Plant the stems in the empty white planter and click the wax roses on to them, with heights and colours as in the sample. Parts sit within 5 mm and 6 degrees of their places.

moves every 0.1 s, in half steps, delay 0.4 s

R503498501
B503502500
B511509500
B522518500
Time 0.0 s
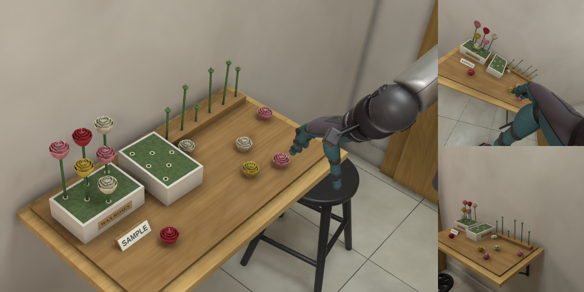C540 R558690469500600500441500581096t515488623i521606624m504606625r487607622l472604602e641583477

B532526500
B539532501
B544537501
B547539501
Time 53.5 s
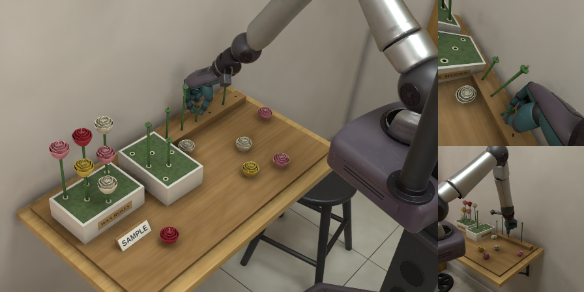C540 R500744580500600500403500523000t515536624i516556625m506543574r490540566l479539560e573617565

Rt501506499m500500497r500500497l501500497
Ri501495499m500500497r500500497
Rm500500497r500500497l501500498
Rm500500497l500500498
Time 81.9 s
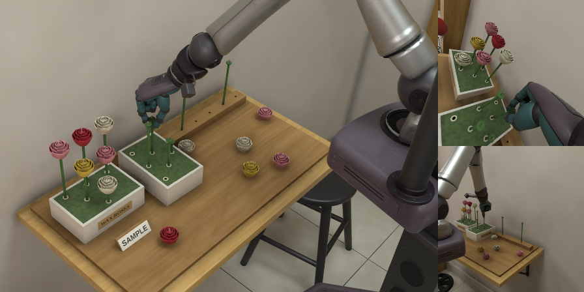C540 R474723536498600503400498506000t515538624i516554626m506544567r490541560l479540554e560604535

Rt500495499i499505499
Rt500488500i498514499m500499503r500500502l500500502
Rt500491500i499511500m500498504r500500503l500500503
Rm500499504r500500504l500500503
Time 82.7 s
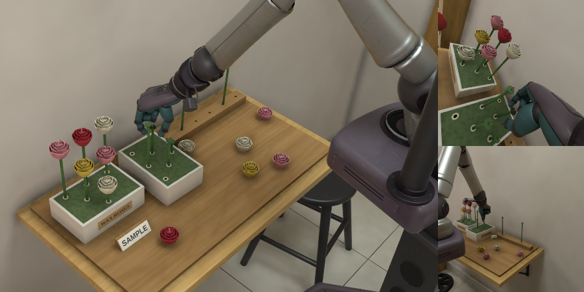C540 R474728535496600506400496506014t515526624i515567625m507543570r490541562l478540556e552606516

Rm500501502r500499501l500499501
hold
Rl501499501
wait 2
R502480499
R504462500t500499500
R506440504498502501500t500504499i500496499m500500499r500500499l500500499
R511430513t500502500i500498500m499500500r499500500l500500501
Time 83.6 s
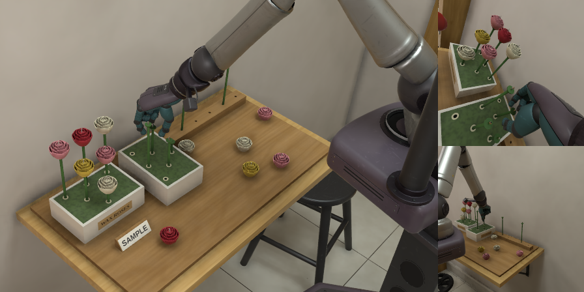C540 R474728535496600506400496506015t515525624i515568625m507543574r490540566l479539559e552606516

R524428540497506499500t500503500i500497500m500500499l500500499
R538432569497510499500t501503500i501496500m500500497r500501498l500500498
R551440592495514498500t500500501i500499500m500500501r500500501l501500500
R558448604495516498500i500502500r500500501l500500501
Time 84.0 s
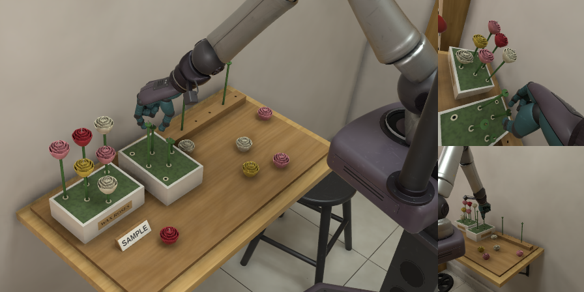C540 R475723535496600506400496506013t515527624i515566625m507543574r490540565l479539559e556603520

R563458613493516498500i499503500
R564468615493516498500t500499500
R562482609493516498500e586522589
R555494597495512498500e571524573
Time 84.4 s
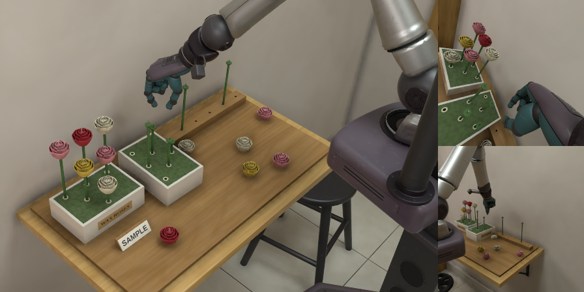C540 R480713546497600504401497512010t515529624i516564625m506543573r490540565l479539559e570599539

R539512568497508497500e541522551
R524524540e513518527
R513522516e495510510
R507514506500502500500e494506502
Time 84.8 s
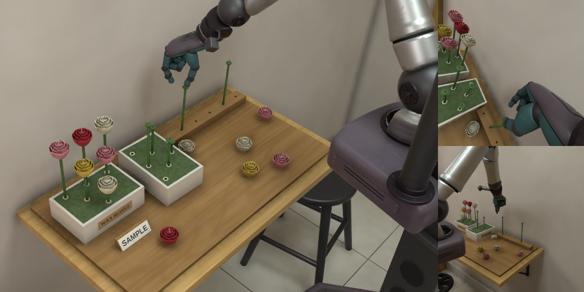C540 R490708564499600501402499521012t515527625i515566625m506543574r490540566l478539559e585600555

hold
hold
hold
hold
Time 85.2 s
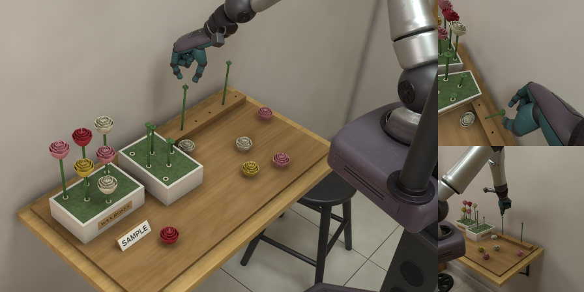C540 R493711570500600500403500523012t515527624i515566625m506543575r490540566l478539559e589603561

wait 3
R495506498
R488514496
R488530496
R493542498
R499546498
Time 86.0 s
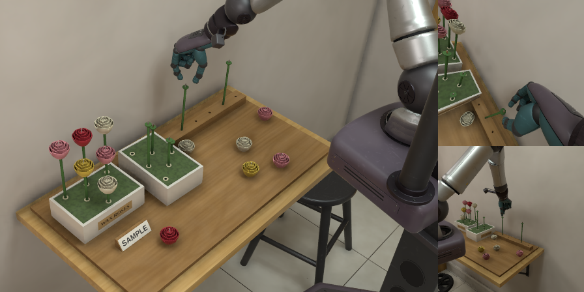C540 R493712570500600500403500524012t515527624i515566625m506543575r490540566l478539559e589603561

R502542499
R504528499
hold
hold
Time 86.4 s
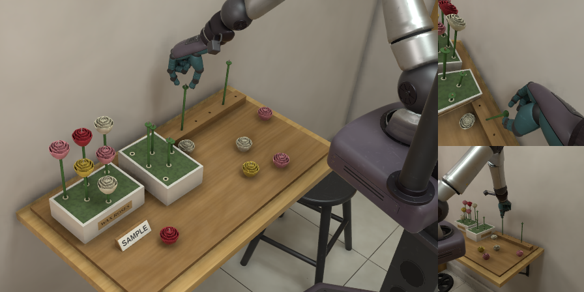C540 R491717570500600500403500524013t515527624i515566625m506543575r490540566l478539559e585605561

Rt500506500i500496500
hold
Rt500505500i500496500
Rt500505500i500496500
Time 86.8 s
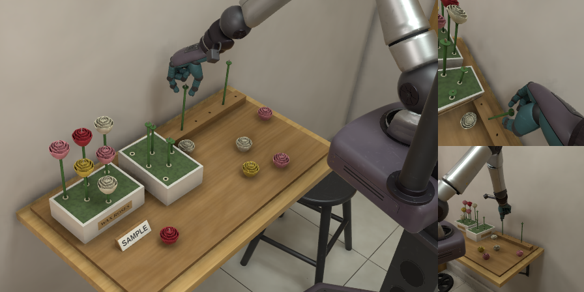C540 R491721570500600500403500523013t515527624i515566625m506543575r490540566l478539559e580606559

Rt500505500i500496500
Rt500505500i501496500
Rt500505500i501496500
Rt500505500i501496500
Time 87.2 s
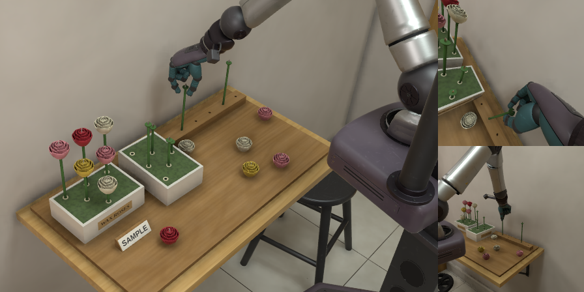C540 R491722570500600500403500524005t515533625i515562625m506543574r490540566l478539559e580606558

Rt500505500i500496500
Rt500503499i500498499
Rt500505498i500496498m500500498r500500498l501500498
Rt500505498i500496499m500500497r500500497
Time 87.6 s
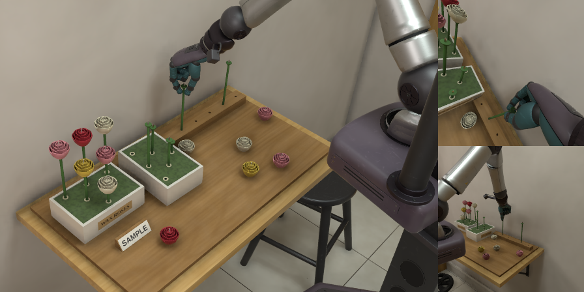C540 R491721570500600500403500524000t515539625i516558625m506543574r490540566l478539559e580606558

Rm500500497r500500497l501500497
Rm500500497r500500497
Rm500500497r500501498l500501498
hold
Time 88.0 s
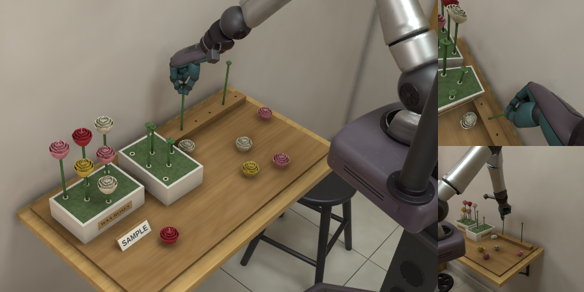C540 R491721570500600500403500524000t515543624i516555625m506543573r490540565l479539558e580606558

Rr500501499
Rm500500499
Rt501500500i500499499m500500501r500500501l500500501
Rt500493501i499504500m500500502r500500502l500500502
Rt500489500i499508500m500499504r500501503l500500503
Rt500490500r500500502l500500502
Rm500500502r500500502
Rm500501502l500499501
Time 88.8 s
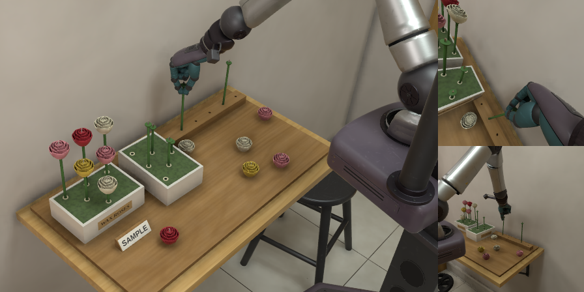C540 R491721570500600500403500524000t515543624i516555625m506544569r490541561l479540555e580606558

Rr500499501
R503500501r500499501
R503500507l501500501
R503500514
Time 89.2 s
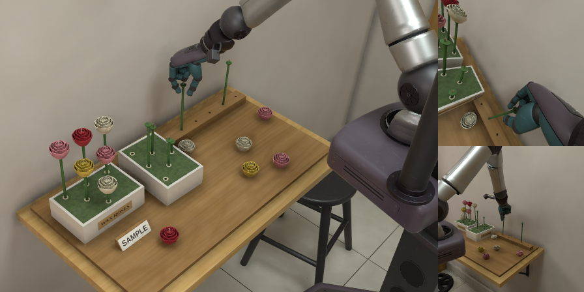C540 R491721570500600500403500524005t515532624i515562625m506543573r490541564l478540558e580606558

R503500514
hold
hold
hold
hold
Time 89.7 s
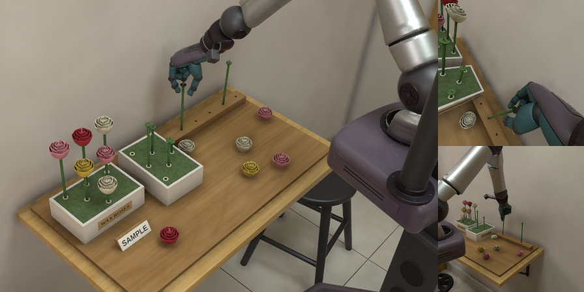C540 R491722571500600500403500524007t515531624i515563625m506544574r490540566l479539560e580606559

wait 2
R500498500
Rt500505500i501495500
R499498498
Rt500505500i501495500
Rt500504500i500495500
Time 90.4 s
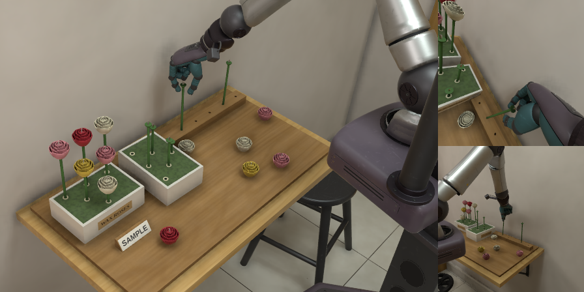C540 R491722572500600500403500524007t515531624i515563625m506544574r490540566l479539560e581607561

Rt500504500i500495500
Rt499504500i500495500
Rt500503499i501497499
Rt501506497i501494497m500500497r500500498l500500498
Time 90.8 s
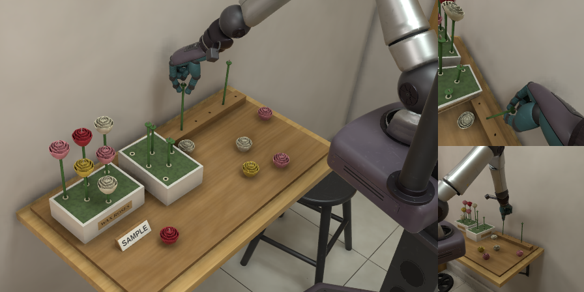C540 R491722572500600500403500524000t515536624i516557625m506544574r490540566l479539560e581607561

Rr500500497
Rt501507498i501493498m500500497r500500497l500500497
Rm500500497r500500497
Rm500500497r500500497l500500498
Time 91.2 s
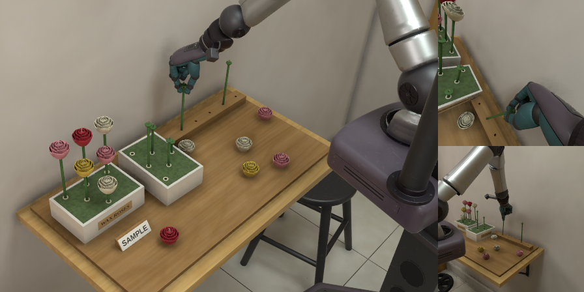C540 R491722572500600500403500524000t515537625i516555626m506544574r490540566l479539560e581607561

Rm500500497l500501498
hold
Ri501493498m500500498r500501499l500501498
R503496501
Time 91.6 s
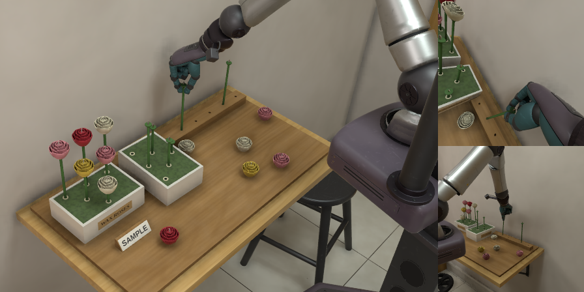C540 R491722572500600500403500524000t515538624i516555626m506544570r490540562l479539556e580607561

R503480501
R502460499r499501499
R500438496
R495426487
R475426463
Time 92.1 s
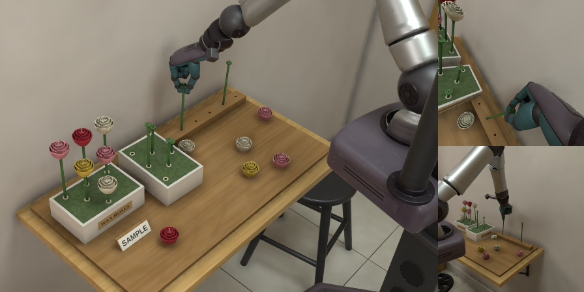C540 R491722572500600500403500523000t515538624i516555626m507544567r490541560l478541554e581607561

R453432435e487478471
R433442406e459482456
R421452391
R416460384
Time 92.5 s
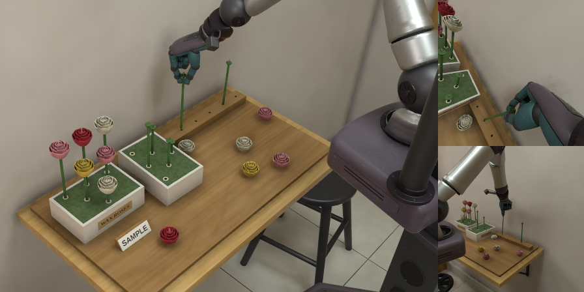C540 R490713571500600500403500524000t515538624i516555626m507544567r490542559l478541553e586605562

R415468381
R415478381
R420492389
R441510414e435522459
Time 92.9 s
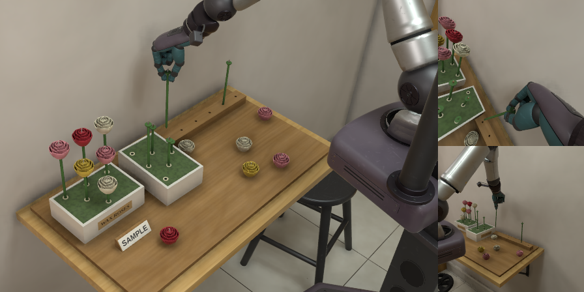C540 R480704557500600500403500523000t515538624i516555626m507544567r490542559l478541553e582602556

R462524442
R482522470
hold
hold
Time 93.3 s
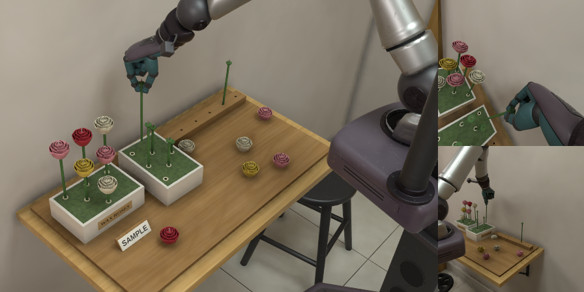C540 R466701539500600500403500523000t515538624i516555626m507544567r490542559l478541553e570602546

hold
hold
hold
hold
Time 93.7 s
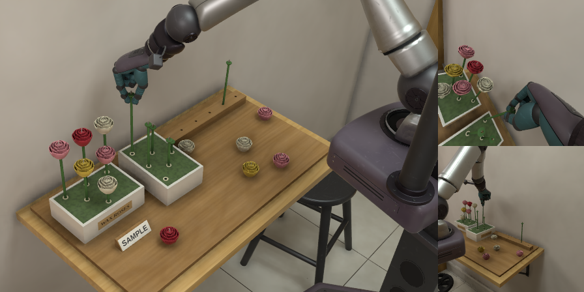C540 R462704534500600500403500524000t515538624i516555626m507544567r490542559l478541553e564605542

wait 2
R503506507
R503512514
R503514514
hold
R503506503
R503508501
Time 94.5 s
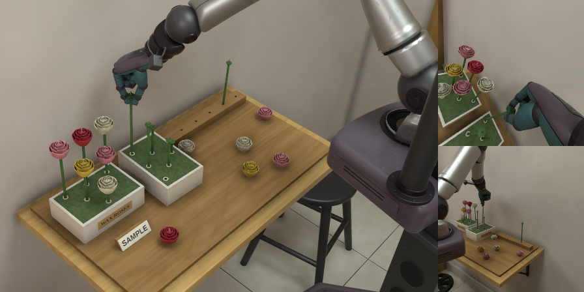C540 R462705534500600500403500523000t515538624i516555626m507544567r490542559l478541553e564605542

hold
R502504499
hold
hold
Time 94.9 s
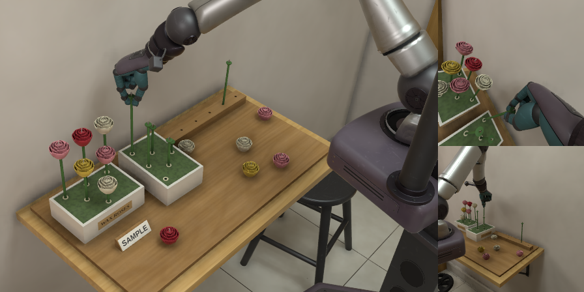C540 R462707536500600500403500524000t515538624i516555626m507544567r490542559l478541553e563606543

hold
R503512492506500500500
R504528483511500500500
R504546481511500502500
R503554486509500501500t501505499i501494498
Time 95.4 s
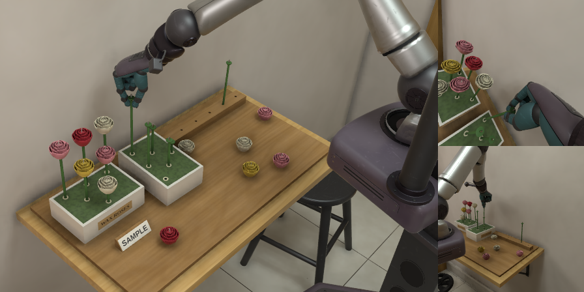C540 R462708536500600500403500524000t515538624i516555626m507544567r490542559l478541553e563606543

R504542494t500502500i500498500
R504524499503500501500t500499500i500501500
R504508499t500497500i500503500
Rt500495499i499505499
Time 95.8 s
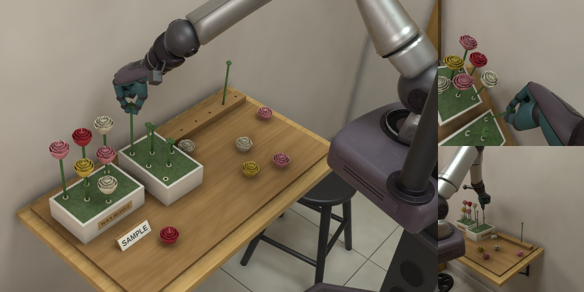C540 R462713534500600505403499523000t515538624i516555626m507544567r490542559l478541553e560606538

Rt500488499i499513499m500500502r500499503l500500502
Rt500491500r501498503
Ri500507500m500500502r501498503
Rm500500502r500499503l500500502
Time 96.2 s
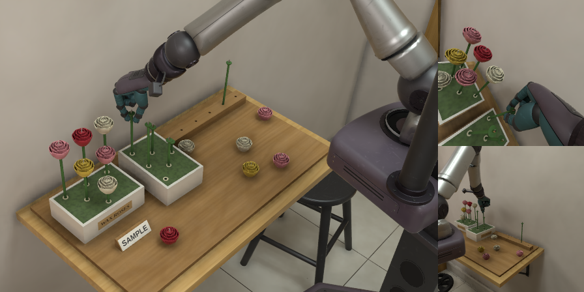C540 R462717533499600506403498523000t515535625i516557626m507544567r490542559l478541553e557607534

Rm500500502
Rm500500502r500501503l501499503
Rm500500502r500501502l501498503
Rm500500502
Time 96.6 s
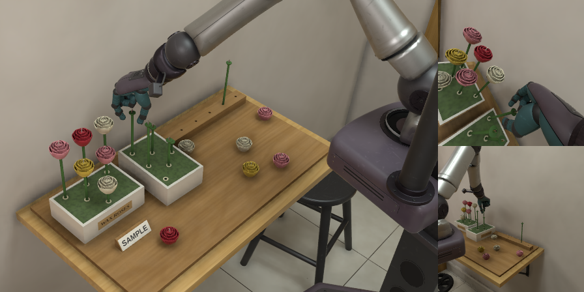C540 R462717533499600506403498523015t515525624i515568625m507544569r490539563l478541556e556607534

Rm500500502
Rm500500502
hold
Rm500500501
R503494501
R503478501
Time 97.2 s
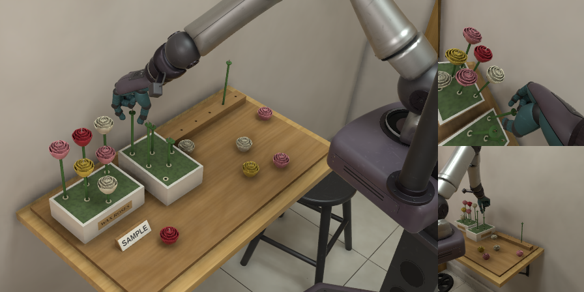C540 R462717533499600506403498523015t515525625i516568625m507544573r490540566l479539559e556607534

R504458500t500502500
R508440505t500506499i500495499m500500499r500500499l500501499
R518430514t500501500i499500500m499500501r500500501l500501500
R539434540t500504499i500496499m499500500r500500499e558470540
R560446567t500498500i500501500m500500501r500500501l500500501e571470550
R578462590497500499500e580472557
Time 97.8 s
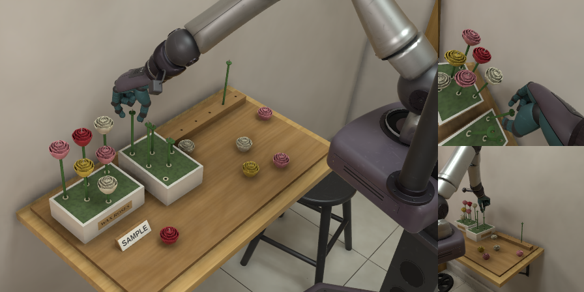C540 R462715534499600506403498524015t515526625i516568625m507543574r490540566l479539559e558606534

R589474601e584476557
R594484605496500500500
R595488607
R596492609
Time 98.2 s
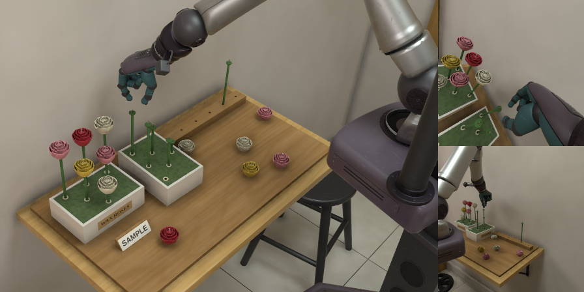C540 R467705539499600506403498524010t515529624i515565625m506543574r490540566l478540559e566601539

R596494609497500499500
R596498609496500500500
R598502608e607530581
R596504609
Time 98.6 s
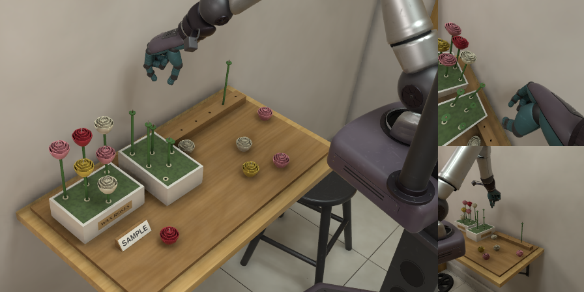C540 R481702555500600505403498524013t515527624i515567625m506543574r490540566l478539560e580598548

R596508609497500499500
R595512607496500500500
R595516607
R590524600
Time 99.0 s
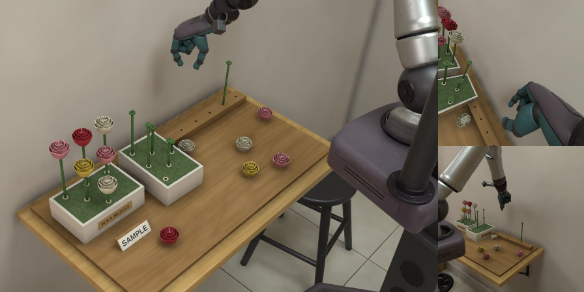C540 R495701572500600503403499524013t515527624i515567625m506543574r490540566l478539560e595599559

R580532591
R560540565
R537544539e531546531
R517534517e512532521
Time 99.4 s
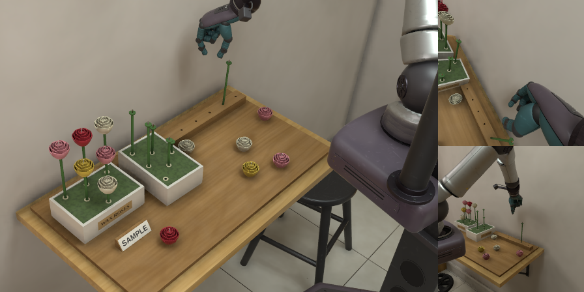C540 R510703589500600501403500524013t515527624i515567625m506543574r490540566l478539560e612606570

R507518506500500500500e505520513
R503506501e500506504
Re498502501
hold
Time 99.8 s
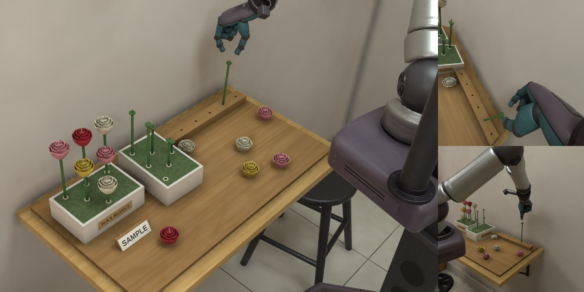C540 R520709601500600500403500524013t515527624i515567625m506543574r490540566l478539560e622614577

hold
hold
hold
hold
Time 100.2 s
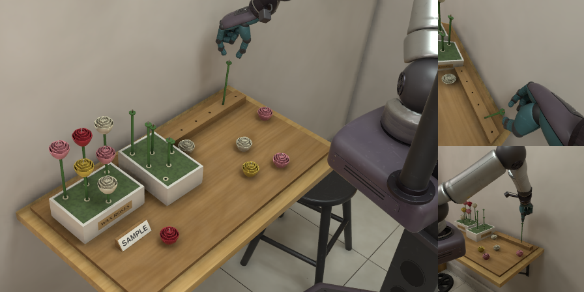C540 R521712602500600500403500524013t515527624i515567625m506543574r490540566l478539560e623617578

R498506494
R495516493
R495532493
R498544494
R499548496
R501544497
R501530497
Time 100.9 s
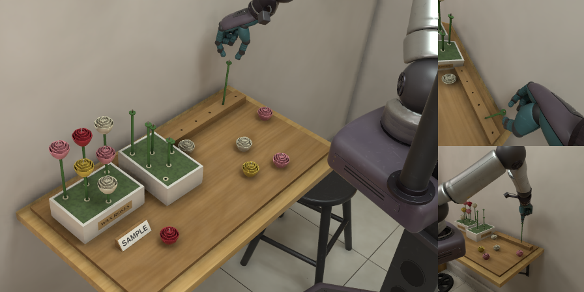C540 R521713602500600500403500523013t515527624i515567625m506543574r490540566l478539560e622617578

hold
hold
Rt500504500i500497500
hold
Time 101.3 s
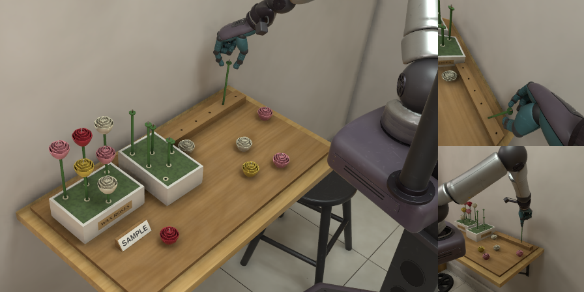C540 R520720601500600500403500523013t515527624i515567625m506543574r490540566l478539560e619619580

Ri500497500
Rt500503499i500497499m500500499r500500499l501500499
Rt500500501i500499500m499500500l501500500
Rt500502500i500498500m500500499l500500499
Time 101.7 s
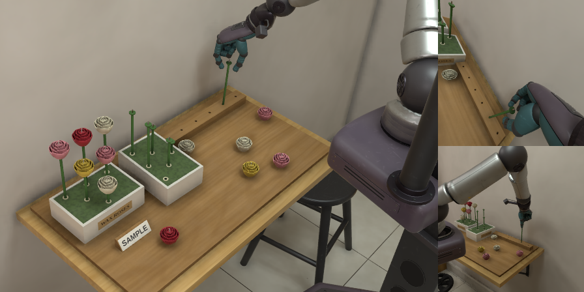C540 R520722601500600500403500523010t515529624i516565625m506543574r490540566l478539560e618619580

Rt500504499i500497499m500500497r500500497l500500497
Rt500501500i499500500m500500501r500500501l500499500
Rt500498501r500500501l500500501
Rt500497501i500502501l500500502
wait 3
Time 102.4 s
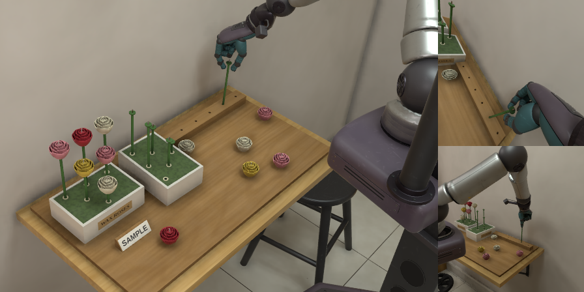C540 R520722601500600500403500523004t515533624i515562625m506543573r490540565l479539558e618619580

hold
Rt500506500i500496500
hold
Rt500506500i500495500
Rt500505500i500495500
Rt500505500i501495500
hold
Rt501505498i501495498m500500499l500500499
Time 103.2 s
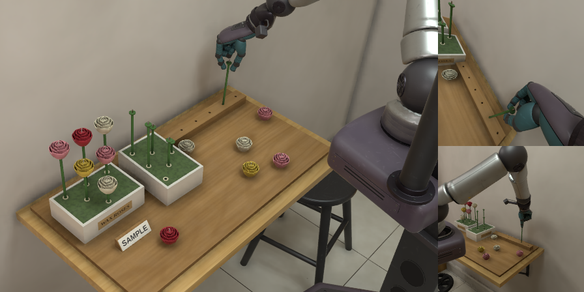C540 R520722601500600500403500523000t515536625i516560625m506543575r490540566l479539560e618619580

Rt501506497i501494497m500500497r500500497l500500497
Rl501500497
Rt500505498m500500497r500500497
Rm500500497r500500497l501501498
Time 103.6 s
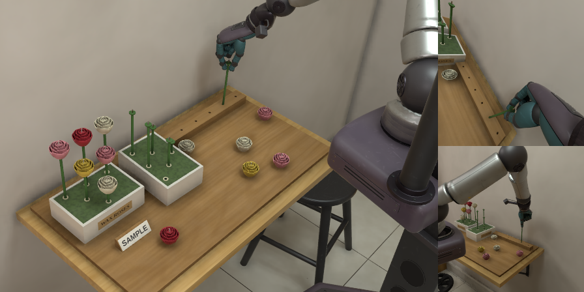C540 R520722601500600500403500523000t515539625i516557626m506543575r490540566l479539560e618619580

hold
Rm500500497r500501498l500501498
hold
hold
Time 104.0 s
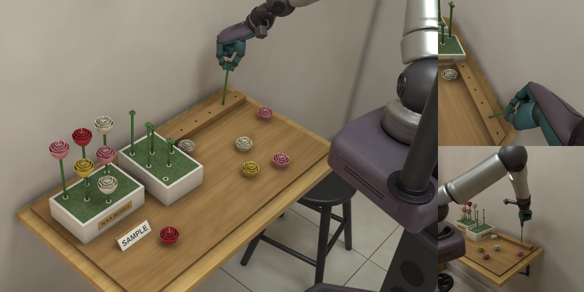C540 R520722601500600500403500523000t515539624i516557625m506543571r490540563l479539557e618619580

R502480499m500500498r499501498l500500499
R502460499
R500438496
R497424486
R485416461
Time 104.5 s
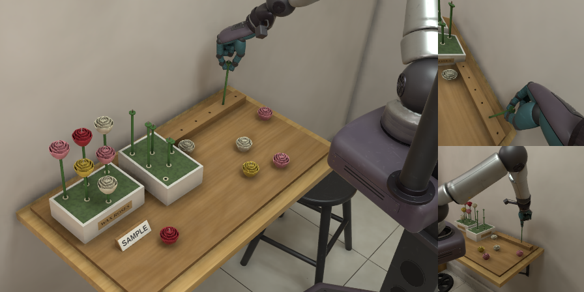C540 R520722601500600500403500523000t515539624i516557625m506544568r490541560l479541554e618619580

R475414435
R464416407
R458420392e470428439
R454426383e464432435
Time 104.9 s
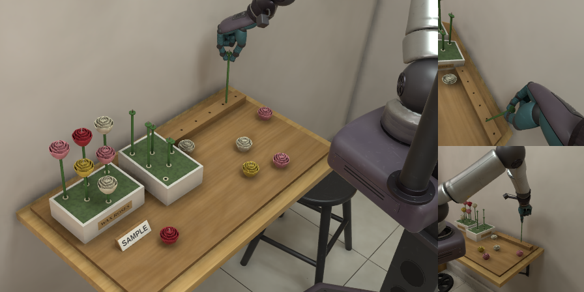C540 R520712600500600500403500524000t515539624i516556625m506544566r490541559l478541553e621616578

R454432381e461436432
R452436377e458438426
R451440375t502505499i500495499e457442422
R453444373e457448422
